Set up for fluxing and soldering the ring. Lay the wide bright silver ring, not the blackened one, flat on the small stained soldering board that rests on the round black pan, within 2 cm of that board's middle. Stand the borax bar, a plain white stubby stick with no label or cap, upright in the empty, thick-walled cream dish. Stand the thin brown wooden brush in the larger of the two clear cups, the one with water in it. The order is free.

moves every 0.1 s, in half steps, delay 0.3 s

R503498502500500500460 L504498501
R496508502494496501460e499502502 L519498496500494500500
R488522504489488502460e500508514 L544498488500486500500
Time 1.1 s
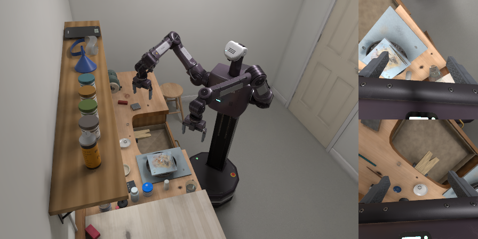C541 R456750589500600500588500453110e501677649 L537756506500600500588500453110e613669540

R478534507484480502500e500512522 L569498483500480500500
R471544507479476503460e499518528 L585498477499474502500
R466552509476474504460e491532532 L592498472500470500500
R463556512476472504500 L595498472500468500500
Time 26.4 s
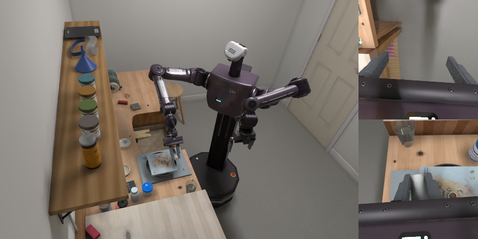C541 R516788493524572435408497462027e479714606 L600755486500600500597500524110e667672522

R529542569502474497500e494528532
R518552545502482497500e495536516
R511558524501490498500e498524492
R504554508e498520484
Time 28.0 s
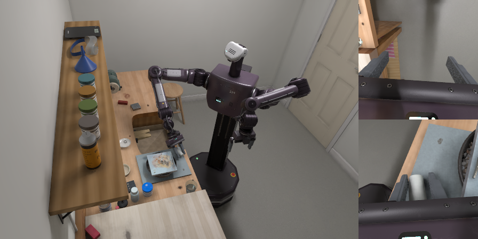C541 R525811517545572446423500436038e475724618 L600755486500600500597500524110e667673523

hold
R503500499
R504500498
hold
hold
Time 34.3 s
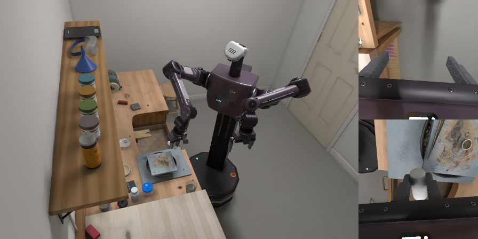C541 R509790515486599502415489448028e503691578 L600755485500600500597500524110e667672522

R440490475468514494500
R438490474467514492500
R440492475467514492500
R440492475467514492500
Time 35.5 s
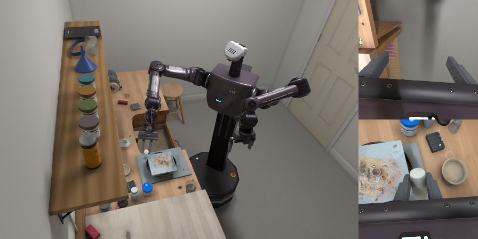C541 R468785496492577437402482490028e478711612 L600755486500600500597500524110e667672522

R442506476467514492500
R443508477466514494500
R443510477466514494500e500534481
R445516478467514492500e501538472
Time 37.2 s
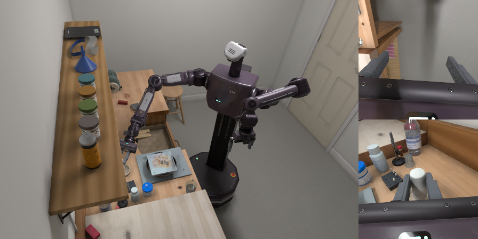C541 R435794483478530407403500523028e477736609 L600755486500600500597500524110e667673523

hold
hold
R503514502
R502532504
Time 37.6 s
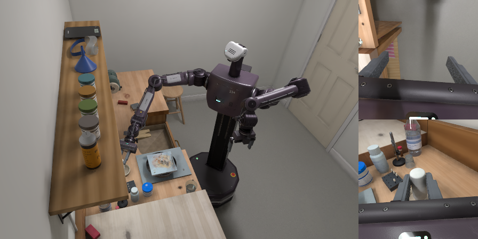C541 R435794483478530407403500523028e477735609 L600755486500600500597500524110e667673523

R502534504
R502526504
R505518503
R503510502499500502524
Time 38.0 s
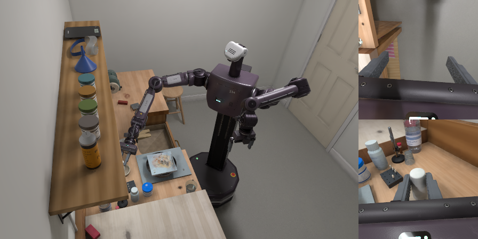C541 R435799483478530407403500523028e477737608 L600755486500600500597500524110e667673523

hold
hold
hold
hold
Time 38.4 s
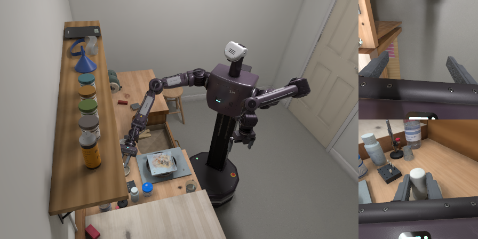C541 R435803483478529407403500523028e478740606 L600755486500600500597500524110e667673523

hold
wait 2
R508480524
R511462548
R503458572506498499500
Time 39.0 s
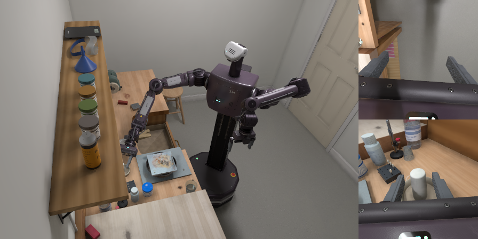C541 R435802483478529407403500523052e478741606 L600755486500600500597500524110e667673523

R495464588512494500500
R487474597514492500500
R483484599517490499495
R477488600519490500500
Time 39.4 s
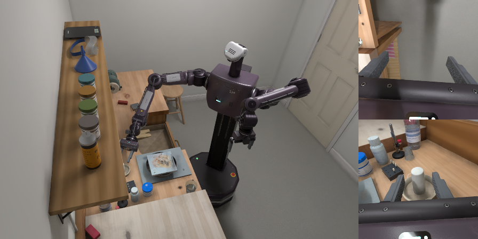C541 R436797492478531407403500523052e476735618 L600755486500600500597500524110e667673523

R476492602519490500500
R475494601519490500500
R472494601519490500500
R469496602519490500495
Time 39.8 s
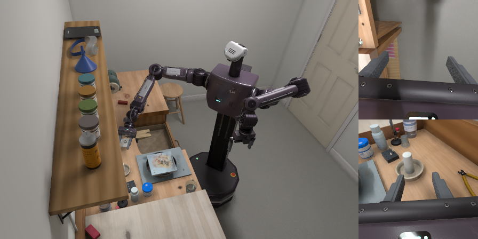C541 R432793514484542411401497517052e476729637 L600755486500600500597500524110e667673523

R467498601519490500500
R463500600519490500495
R463502600521490502500
R460502598521490502495
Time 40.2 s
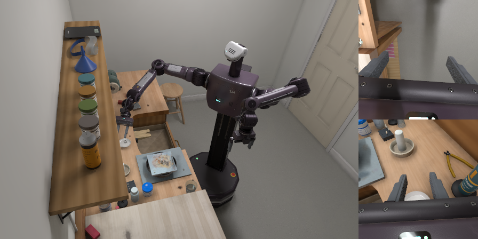C541 R426792536490554416401495509042e480729651 L600755486500600500597500524110e667673523

R457502599519490500500
R455506597520490499495
R454508596522490500500
R451510592522490500495e476474439
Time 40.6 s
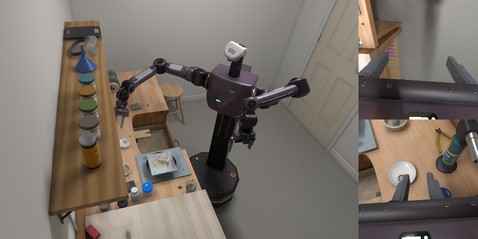C541 R417793558495565424400493501032e482729655 L600755486500600500597500524110e667673523

R451514592521490502500e474476423
R447512592521492502500e475484403
R452524588522492500500
R458522568519490503500
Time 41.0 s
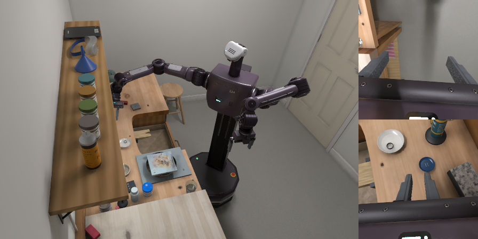C541 R407796578501576435400494492022e479727648 L600755486500600500597500524110e667673522

R472524551517492504500
R489514528511496502500
R501502510
hold
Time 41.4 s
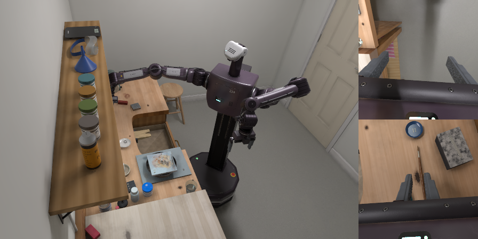C541 R396801597504584446401495485022e475728629 L600755486500600500597500524110e667672522

hold
hold
hold
hold
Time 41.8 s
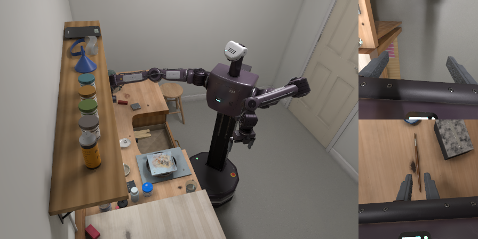C541 R393803600505587450402495483022e475731626 L600755486500600500597500524110e667672522

R506496502
hold
hold
hold
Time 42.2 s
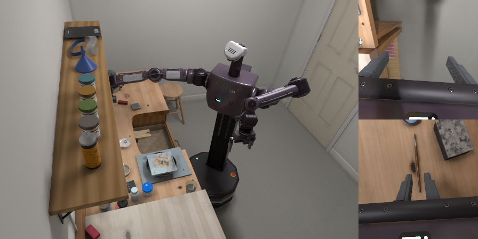C541 R393803600504587450402495483022e475731626 L600755486500600500597500524110e667672522

R507520493499496502500
R508542484
R508546481498498499500
R505538484
R507528490
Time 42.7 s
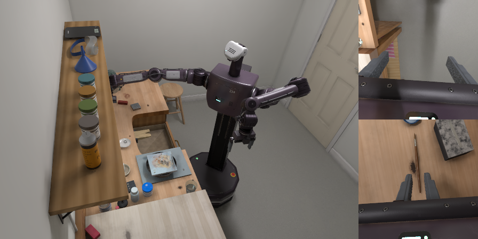C541 R394805599505587450402495482022e475732626 L600755486500600500597500524110e667672522

R507516493
R507506497
hold
hold
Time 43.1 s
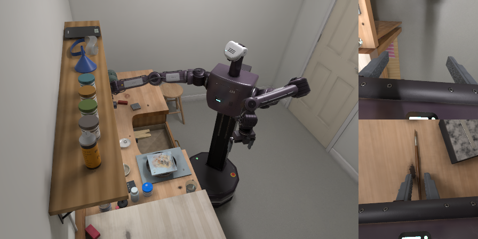C541 R394814596506586450402495481022e476738625 L600755486500600500597500524110e667672522

R506498502502500501495
hold
R506498502500498500495
hold
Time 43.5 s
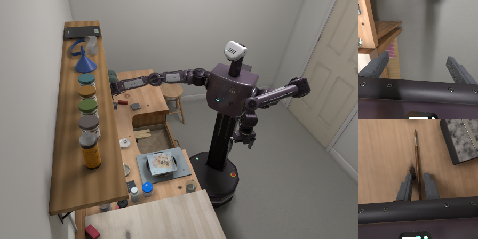C541 R394815595506586450402495481022e476739625 L600755486500600500597500524110e667672522

R504496501499500502495
hold
R504498501500500500497
hold
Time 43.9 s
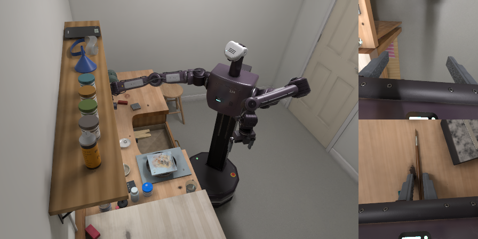C541 R394815595506586450402495480017e476739624 L600755486500600500597500524110e667672522

R506496499500500500497
hold
R506494502
R506480502
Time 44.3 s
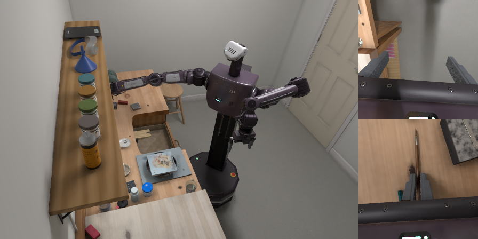C541 R394815595506586450402495480007e476739624 L600755486500600500597500524110e667672522

R506462502
R506450502
R506450502
R507468500
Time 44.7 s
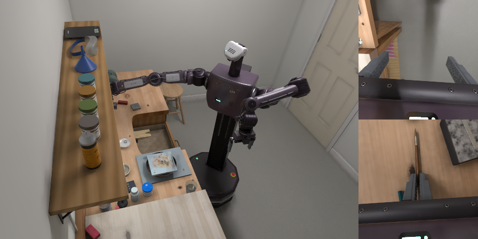C541 R394814595506586450402495480005e476738625 L600755486500600500597500524110e667672522

hold
R504496501
hold
R506496499502502501500
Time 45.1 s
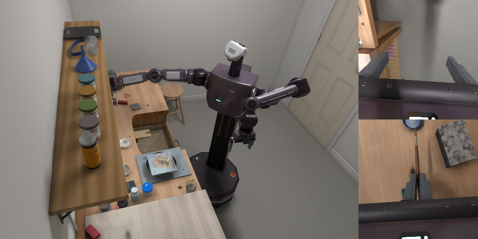C541 R394805595506586450402495480005e475732625 L600755486500600500597500524110e667672522

R509494497508508503500
R512490496515514503500
R518486490521520502500
R525484483523526501500
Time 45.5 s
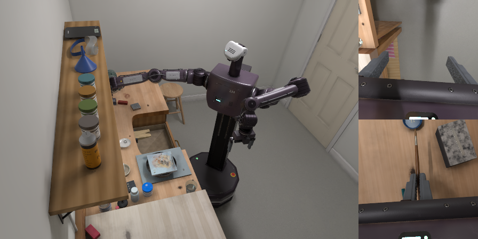C541 R394805595506586450402495480005e475732625 L600755486500600500597500524110e667672522

R531480478523530501500e502478530
R537478476522532500500
R540476471519532496500
R542476465517532497500
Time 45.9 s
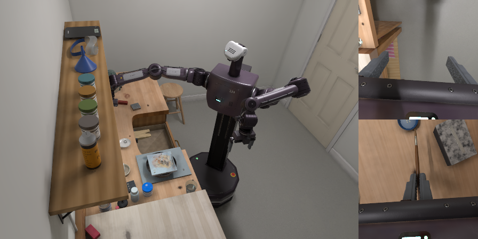C541 R397803592498593462400495495005e475724628 L600755486500600500597500524110e667672522

R545478460517534497500
R550478456518534495500
R555476452516534494500
R559476450514534493500
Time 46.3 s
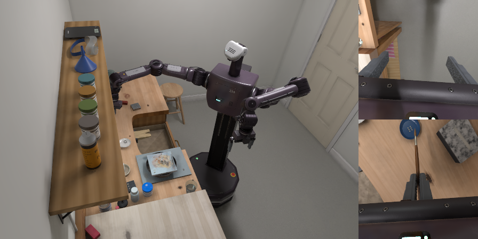C541 R404798586492597477402496519005e476721635 L600755486500600500597500524110e667672522

R563474448513534492500e500478450
R565476445513534492500e503466440
R567476441512534493500e507460435
R569476438511536490500e514456428
